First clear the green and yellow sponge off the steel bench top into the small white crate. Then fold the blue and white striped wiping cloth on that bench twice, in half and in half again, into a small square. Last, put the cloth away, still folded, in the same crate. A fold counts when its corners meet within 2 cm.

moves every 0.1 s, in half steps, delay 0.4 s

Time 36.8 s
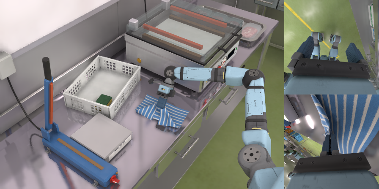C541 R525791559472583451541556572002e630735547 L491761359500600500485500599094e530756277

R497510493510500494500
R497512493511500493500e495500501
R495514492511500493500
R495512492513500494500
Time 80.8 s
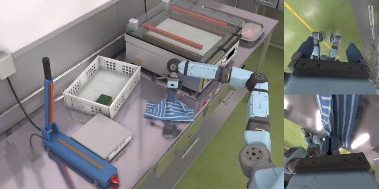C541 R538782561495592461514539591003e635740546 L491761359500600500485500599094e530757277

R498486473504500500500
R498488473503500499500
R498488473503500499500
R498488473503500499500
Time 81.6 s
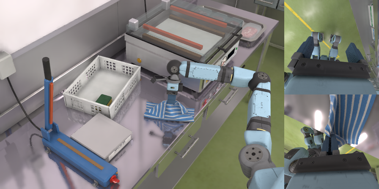C541 R537776550496594467514533593003e637739546 L491761359500600500485500599094e530757277

R497502477500500500500
R499504483
R501502491
hold
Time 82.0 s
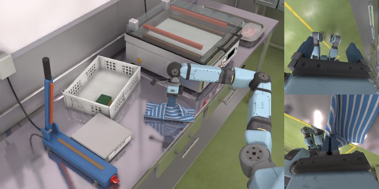C541 R537775543496595468515532594003e638739546 L491760359500600500485500599094e530756277

R500500500
hold
hold
hold
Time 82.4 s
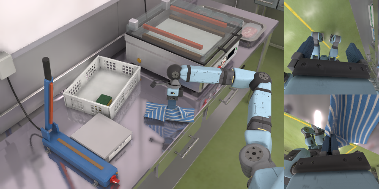C541 R537775540496595469514532594003e638739545 L491761359500600500485500599094e530756277

hold
hold
hold
R500500504
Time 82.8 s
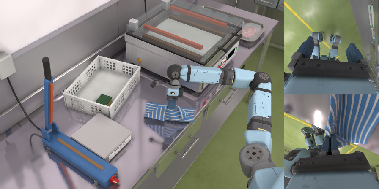C541 R537775540496595468514532594003e638739545 L491761359500600500485500599094e530756277

R500502512
R500504519498500499500
R502504524497500501500
R502506524497500501500
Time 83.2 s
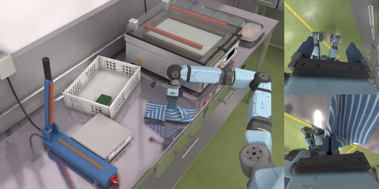C541 R537775540496595468514532594003e638739545 L491761359500600500485500599094e530756277

R503508523497500501500
R501510522497500501500
R503510523
R501514522497500501500
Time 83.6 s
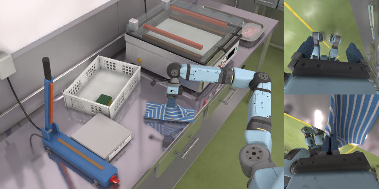C541 R537776545496594467514533593003e637739546 L491761359500600500485500599094e530756277

R500516519
R500518519497500501500
R501520517
R501520517498500499500
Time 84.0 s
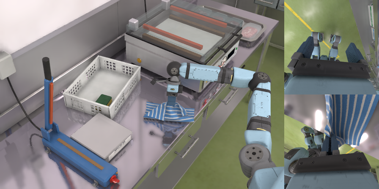C541 R537778550496594465514535593003e637739546 L491761359500600500485500599094e530756277

R503520518498500499500
R503518518497500501500
R501518517
R501518517497500501500
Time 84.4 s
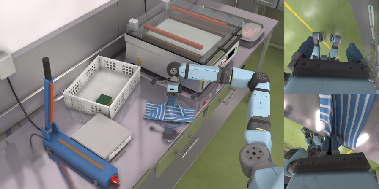C541 R537783554495593463514537592003e637740546 L491761359500600500485500599094e530756277

R500518519
R502518520497500501500
R503518518
R502518515
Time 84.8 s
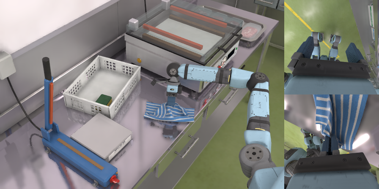C541 R538787558495592462514539591003e636740546 L491760359500600500485500599094e530756277

R502520515498500499500
R501520517
R501522514
R502522513
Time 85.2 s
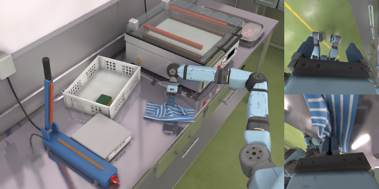C541 R538791562495592460514540590003e635741547 L491761359500600500485500599094e530756277

R502520515
R502518513
R500512507
R501506503
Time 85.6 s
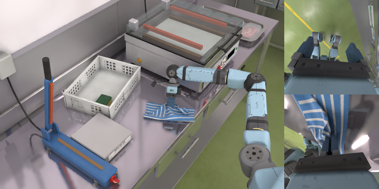C541 R539796565496591459514541590003e633741547 L491761359500600500485500599094e530756277

hold
hold
hold
hold
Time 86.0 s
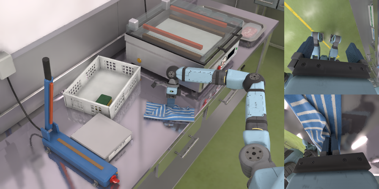C541 R539799568495591459514541590003e632742547 L491761359500600500485500599094e530756277

hold
hold
R499494497
R498488492e508506498
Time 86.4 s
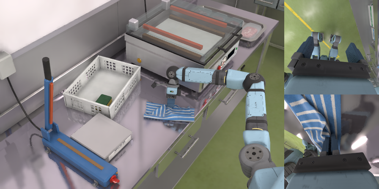C541 R539799568495591459514541590003e632742547 L491761359500600500485500599094e530756277

R499484486502500501500
R499480483503500499500
R498478480503500499500
R496478479503500499500
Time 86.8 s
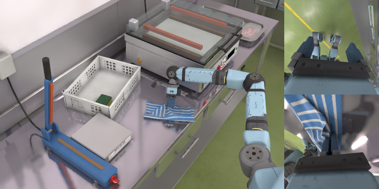C541 R539798567495591459514541590003e632742547 L491761359500600500485500599094e530756277

R496480479503500499500
R496480479
R496478479502500501500
R496478479
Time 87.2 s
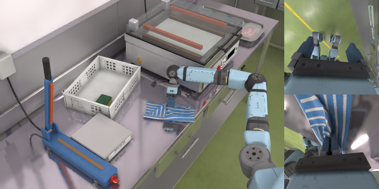C541 R538794563495592461514539591003e634742547 L491761359500600500485500599094e530757277

R497478477503500499500
R497480477
R497480477
R496480479500500500500
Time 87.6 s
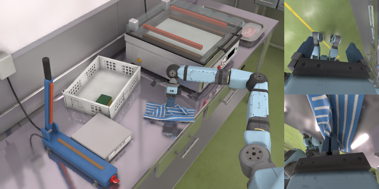C541 R538789558495593463514537592003e635741546 L491761359500600500485500599094e530757277

R495484476502500501500
R495488474
R495490469
R496488467
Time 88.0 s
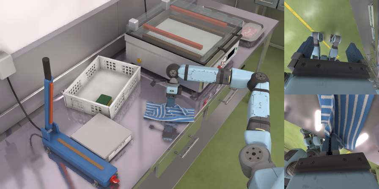C541 R537784553496593465514536592003e636740546 L491761359500600500485500599094e530757277

R497488466
R496490467
R496494475
R498498485498500499500
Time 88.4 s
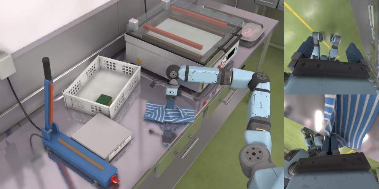C541 R536782547495594465514535593003e637739546 L491761359500600500485500599094e530757277

R501508498496500500500
R503518511493500500500
R503524518490500501500
R502526520492500502500
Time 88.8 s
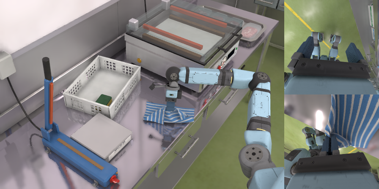C541 R535780541495594465514535593003e637739546 L491761359500600500485500599094e530757277

R501524522495500501500
R501520522497500501500
R503518523497500501500
R504518521497500501500
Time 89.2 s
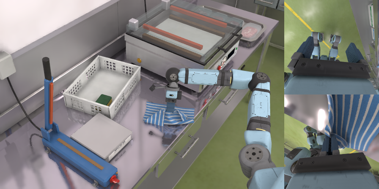C541 R536785544495591459514541590003e637740546 L491761359500600500485500599094e530757277

R503514518
R502508513498500499500e496510502
R500504507
hold
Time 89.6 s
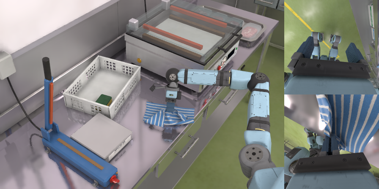C541 R536788548494590457514543589003e636740546 L491761359500600500485500599094e530757277

hold
hold
R501500505
R501502510
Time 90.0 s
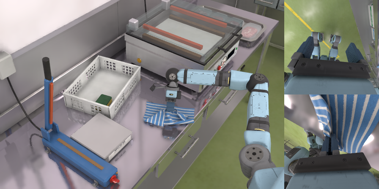C541 R536790551495590456514544589003e636742546 L491761359500600500485500599094e530757277

R502504515
R503504518
R502504520
R502506520
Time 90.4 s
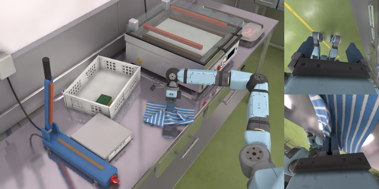C541 R537790551495590456514544589003e636742546 L491761359500600500485500599094e530757277

R501508517
R501510517
R502512515
R502514515
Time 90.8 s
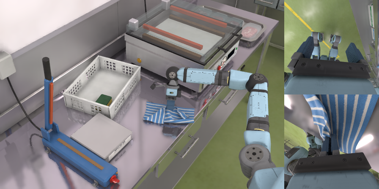C541 R537791555495590456514544589003e635742547 L491761359500600500485500599094e530757277

R502516515
R502516513
R502516513
R503516511
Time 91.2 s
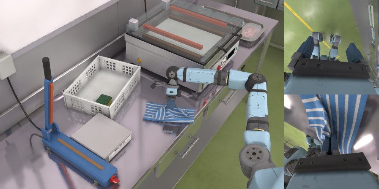C541 R538794559495590456514544589003e634742547 L491761359500600500485500599094e530757277

R502514508
R501510505
hold
hold
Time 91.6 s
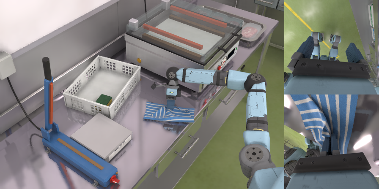C541 R538798562495590456514544589003e633743547 L491761359500600500485500599094e530757277

hold
hold
hold
hold
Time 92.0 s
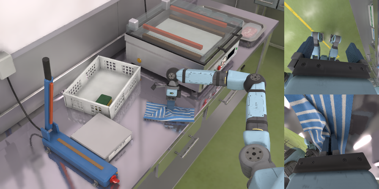C541 R538799563495590456514544589003e633743547 L491761359500600500485500599094e530757277

R500500500499500502514
R500500500499500502508
R500500500500500500500
hold
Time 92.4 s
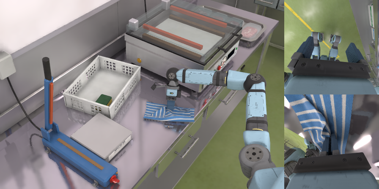C541 R538799563495590456514544589003e633743547 L491761359500600500485500599094e530757277

hold
hold
R500500500500500500510
hold
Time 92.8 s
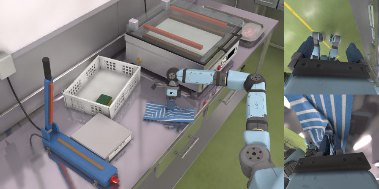C541 R538799563494590456514544589011e633743547 L491761359500600500485500599094e530757277

hold
hold
hold
hold
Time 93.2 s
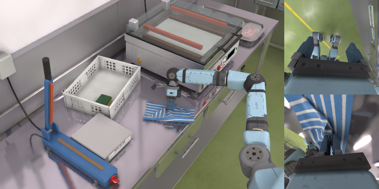C541 R538799563494590456514544589020e633743547 L491761359500600500485500599094e530757277

hold
hold
R498492503
R499482506503500499500
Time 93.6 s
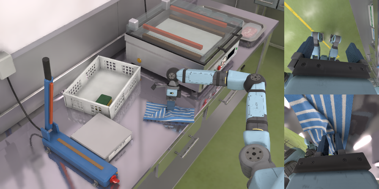C541 R538799563494590456514544589021e633743547 L491761359500600500485500599094e530757277

R500474507507500500500
R503470507508500498503
R504472505508500498500
R505476503510502499497
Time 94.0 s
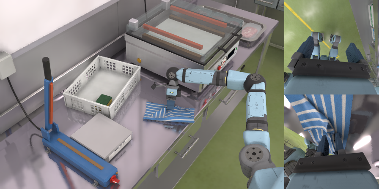C541 R538798564494590456514544589021e633743547 L491761359500600500485500599094e530757277

R512478500513504498500
R518480492515506495492
R524482487516506496500
R528486484516506496500
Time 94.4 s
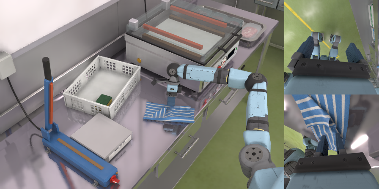C541 R539792565495593462515538591024e634741547 L491761359500600500485500599094e530757277

R531488483516506496500
R531492483514506497495e534488485
R528498484514508497500
R527502486514508497500
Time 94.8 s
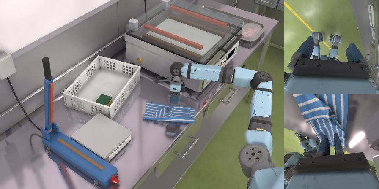C541 R543787563497596474520526594016e639738545 L491761359500600500485500599094e530757277

R527504486511508497500
R527508486511508497496
R527512486513506498500
R527512486513506498500
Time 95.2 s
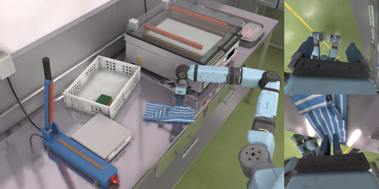C541 R550786559498599486526514596011e647734541 L491761359500600500485500599094e530757278

R522510487508506498500
R517508491507504497500
R508506495
hold
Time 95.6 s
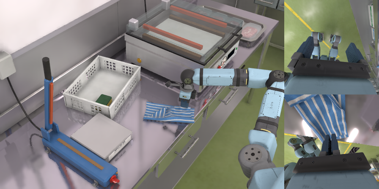C541 R556788556499600495531505595004e653730538 L491761359500600500485500599094e530757278

hold
R496498502500494500500
R492494502502486501500
R486492501502476501500
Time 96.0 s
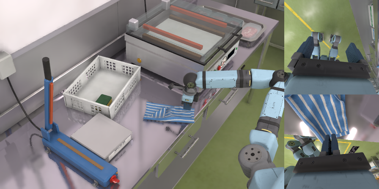C541 R559790555500600500533500594004e656728536 L491761359500600500485500599094e530757278

R479492499502470501500
R478494501502468501500
R479496499500466500500
R479498499500466500500e486516512
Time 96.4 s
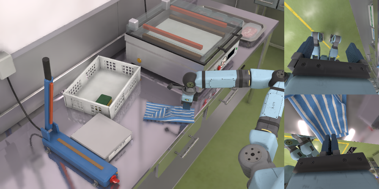C541 R557789555500600500523500597004e655729537 L491761359500600500485500599094e530757278

R479498499501466503500
R481498500501466503500
R481498500502468501500
R479500499502468501500
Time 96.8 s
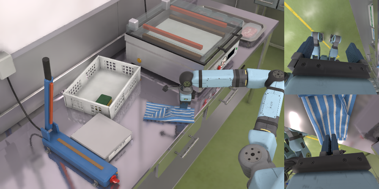C541 R553788555500600501501499600004e652730538 L491760359500600500485500599094e530757278

R479502499502466501500
R479504499503466502500
R477506500503468502500
R475508499503468499500
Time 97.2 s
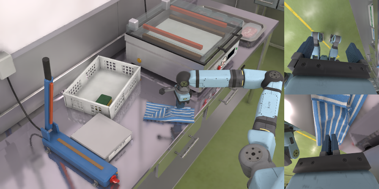C541 R548787555498600501475498597004e649733540 L491761359500600500485500599094e530757277

R475510499503468499500
R478514498503468502500
R482516499503468502500
R487518499502468501500e490514506
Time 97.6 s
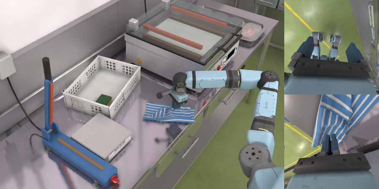C541 R544788555497600503451496587004e645735542 L491761359500600500485500599094e530757277

R493522500503470499500
R497528501502482501500
R498532499
R500532500500500500500
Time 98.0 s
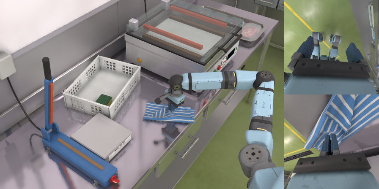C541 R539791554495600504430494572004e641736544 L491760359500600500485500599094e530757277

R500526500
R500514500
hold
hold
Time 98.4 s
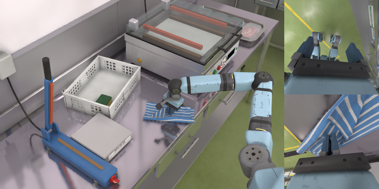C541 R538798554494600504423493563004e640738545 L491760359500600500485500599094e530757278

R500500500
R500502500
R500504500
R500504500
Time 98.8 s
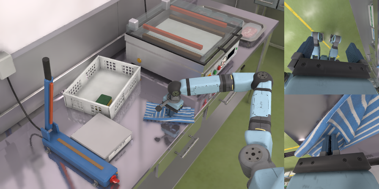C541 R538801554495600504423493563004e639738545 L491761359500600500485500599094e530757277

R500504500
R500504500500500500497
hold
R500502500
